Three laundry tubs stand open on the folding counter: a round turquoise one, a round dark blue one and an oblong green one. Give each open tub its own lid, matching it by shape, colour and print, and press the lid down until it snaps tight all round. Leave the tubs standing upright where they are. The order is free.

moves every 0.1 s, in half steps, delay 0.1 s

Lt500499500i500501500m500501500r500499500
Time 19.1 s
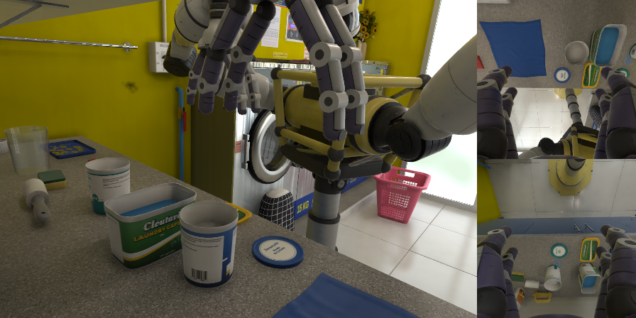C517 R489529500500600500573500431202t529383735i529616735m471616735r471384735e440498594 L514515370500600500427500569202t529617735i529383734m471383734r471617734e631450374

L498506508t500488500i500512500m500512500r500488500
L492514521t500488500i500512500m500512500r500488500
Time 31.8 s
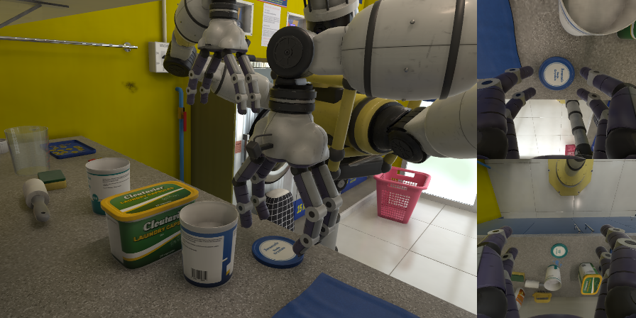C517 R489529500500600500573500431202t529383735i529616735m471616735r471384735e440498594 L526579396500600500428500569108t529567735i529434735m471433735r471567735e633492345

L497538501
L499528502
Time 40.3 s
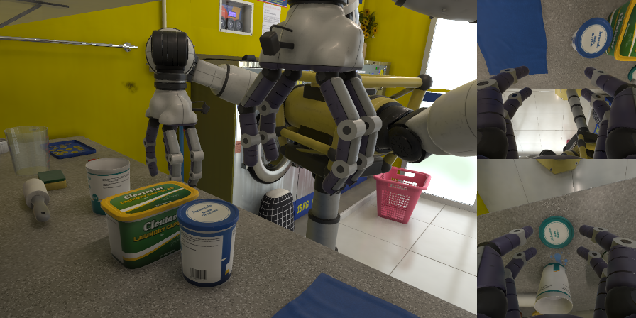C517 R457577462500600500558500418107t529434734i529566734m471566734r471434734e444504578 L527538376499600500428499569130t530578735i529423735m471422735r471577735e639485349

R500518500
R497536501e496512500
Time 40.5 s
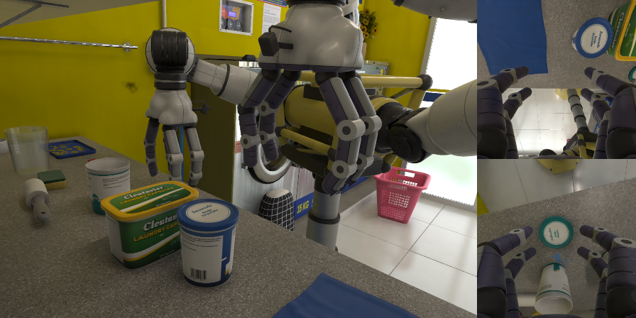C517 R457577462500600500558500418107t529434734i529567734m471567734r471434734e444504578 L528538376500600500428500569130t530578735i529423735m471422735r471577735e639484349

R497546501 L500500500
R497540501
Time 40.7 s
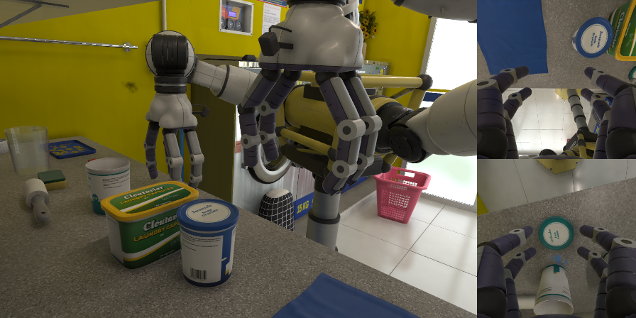C517 R457580462500600500558500418107t529434734i529567734m471567734r471434734e443505578 L528538376500600500428500569130t530578735i529423735m471422735r471577735e639484349

R499532502
R498520499
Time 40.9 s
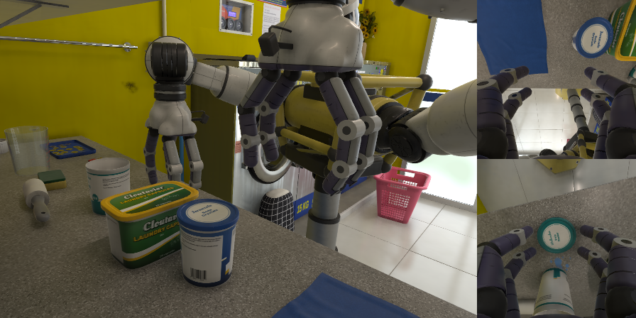C517 R457584462500600500558500418107t529434734i529567734m471567734r471434734e443507579 L528538376500600500428500569130t530578735i529423735m471422735r471577735e639484349

R498508499
hold
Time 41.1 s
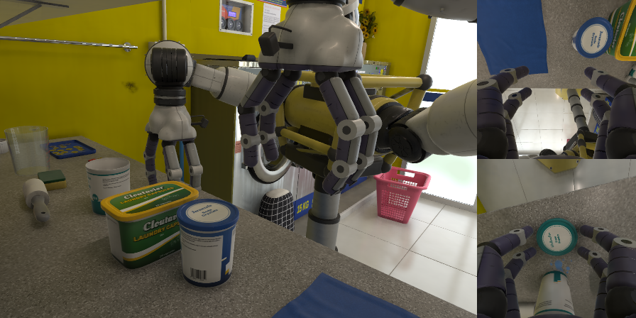C517 R457587462500600500557500418107t529434734i529567734m471567734r471434734e442509579 L528538376500600500428500569130t530578735i529423735m471422735r471577735e639484349

Rt500506500i500494500m500494500r500506500
Rt500512500i500488500m500488500r500512500
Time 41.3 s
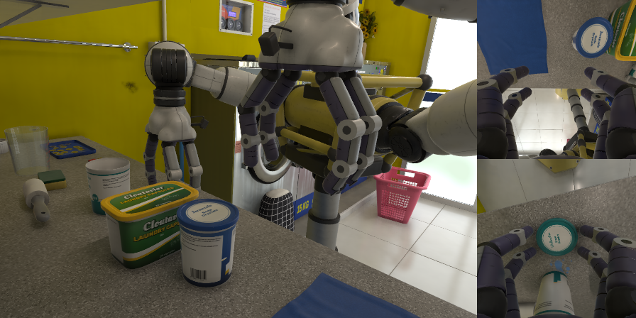C517 R457587462500600500558500418107t529434734i529566734m471566734r471434734e442509579 L528538376500600500428500569130t530578735i529423735m471422735r471577735e639484349

Rt500512500i500488500m500488500r500512500
Rt500512500i500488500m500488500r500512500
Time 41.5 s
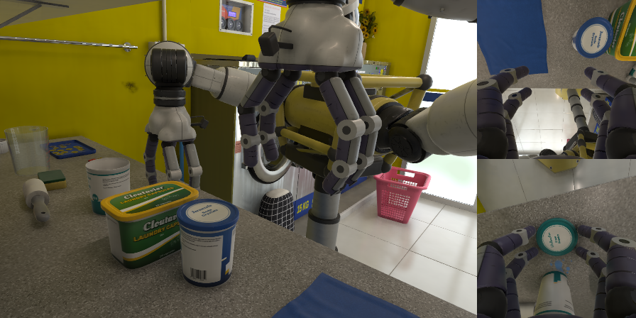C517 R457587462500600500558500418091t529443735i529559734m471559734r471442734e442509579 L528538376500600500428500569130t530578735i529423735m471422735r471577735e639484349

Rt500512500i500488500m500488500r500512500
Rt500501500i500498500m500498500r500502500
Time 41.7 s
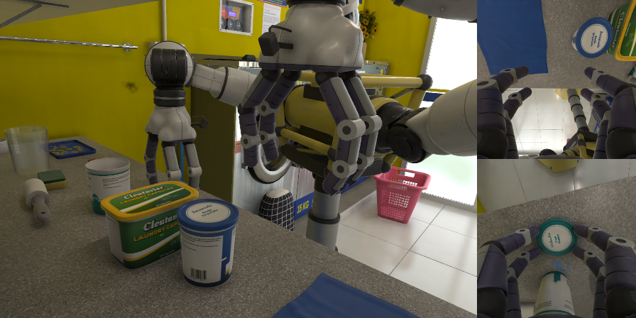C517 R457587462500600500558500418077t529449735i529552734m471552734r471448734e442509579 L528538376500600500428500569130t530578735i529423735m471422735r471577735e639484349

Rt500503499i500494499m500494499r500506499
Rt500504499i500490498m500491498r500511498
Rt500506499i500489498m500490498r500512498
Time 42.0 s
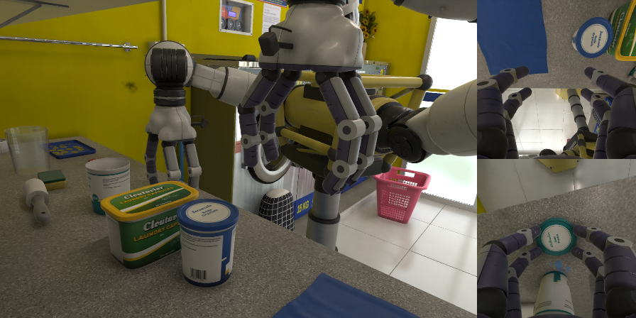C517 R457587462500600500558500418072t529453734i529550734m471550734r471449735e442509579 L528538376500600500428500569130t530578735i529423735m471422735r471577735e639484349

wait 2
R500500500
R500494500
R500482500
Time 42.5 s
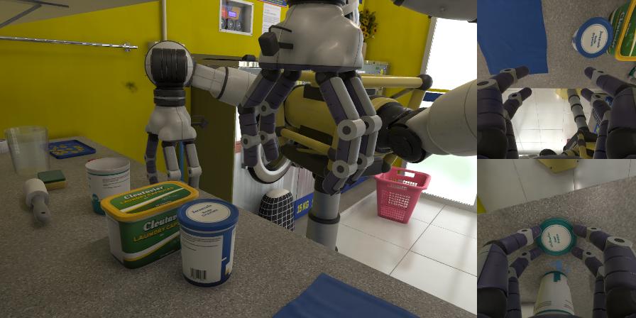C517 R457587462500600500558500418072t530453734i529550734m471550734r471449735e442509579 L528538376500600500428500569130t530578735i529423735m471422735r471577735e639484349

R500468500
R500450500e509472496
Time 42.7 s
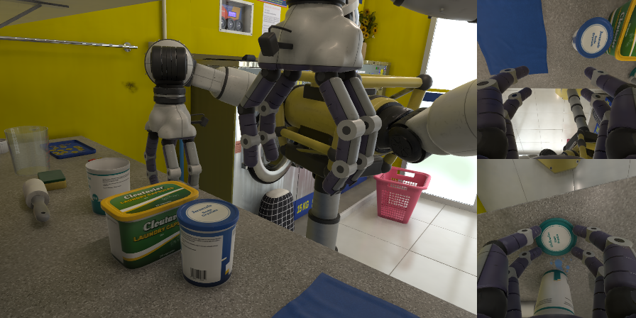C517 R457585462500600500558500418072t530453734i529550734m471550734r471449735e442508579 L528538376500600500428500569130t530578735i529423735m471422735r471577735e639484349

R497434498e514462496
R492416493e517458494
